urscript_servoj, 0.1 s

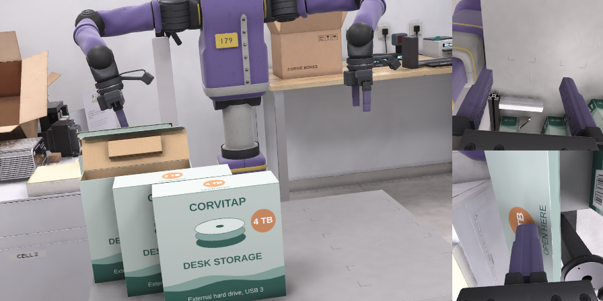R joints 81 88 -99 104 97 -66 -78, 276 -328 294, 4 21 -98, 100 0 4, 0. L joints 102 71 -123 106 -93 66 -55, 311 285 290, 0 0 -100, 100 0 0, 68. Torso joints 532. Camera 1716 -223 580, -96 10 -26, 12 99 -8
servoj([1.4134, 1.5351, -1.7358, 1.8115, 1.6890, -1.1438, -1.3609]) # right
rq_move(255) # right
servoj([1.7738, 1.2334, -2.1503, 1.8490, -1.6256, 1.1593, -0.9647]) # left
rq_move(0) # left
set_torso([0.532])

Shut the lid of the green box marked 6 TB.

servoj([1.3700, 1.4090, -1.7530, 1.6638, 1.7123, -1.1207, -1.3880]) # right
rq_move(254) # right
servoj([1.7754, 1.2377, -2.1508, 1.8542, -1.6275, 1.1605, -0.9633]) # left
